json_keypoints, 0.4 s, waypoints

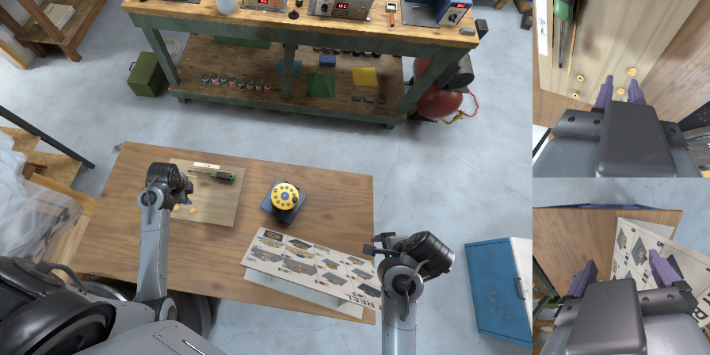R 401 -245 199, 0 0 -100, -86 -51 0, 94. L 299 402 92, 0 -1 -100, -83 -56 0, 30. Base. Camera 210 27 912, 33 18 -93, 47 -88 0
{"right": {"points": [400.9, -245.4, 318.7, 449.7, -215.8, 198.8, 351.9, -274.6, 198.7]}, "left": {"points": [298.3, 403.0, 211.7, 278.1, 387.7, 91.8, 319.0, 415.6, 91.6]}, "base": [0.0, 0.0, 0.000]}

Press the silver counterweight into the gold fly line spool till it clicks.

{"right": {"points": [401.0, -245.6, 318.8, 449.8, -216.1, 198.8, 352.1, -274.8, 198.9]}, "left": {"points": [209.3, 501.1, 185.3, 194.5, 480.6, 65.4, 224.8, 519.8, 65.2]}}
